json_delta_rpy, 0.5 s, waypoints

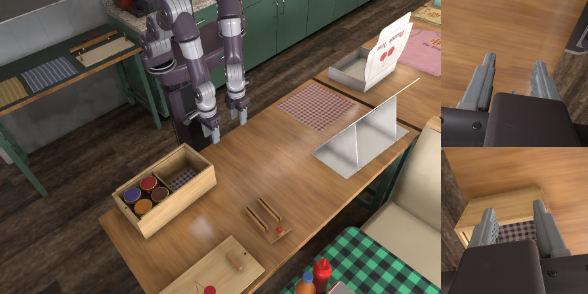R 405 -203 203, -1 0 -100, 100 7 -1, 43. L 394 -57 202, 0 0 -100, -100 -7 0, 43. Base. Camera 1222 -661 1092, -60 36 -71, 60 79 -10

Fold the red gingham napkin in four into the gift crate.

{"right": {"position": {"x": 0.0, "y": -0.1, "z": 0.0}}, "left": {"position": {"x": 0.0, "y": -0.1, "z": 0.0}, "rotation": {"roll": 0.1, "pitch": 0.0, "yaw": 0.0}}, "base": {"forward": 0.1, "left": 151.1, "turn_left": 0.0}}
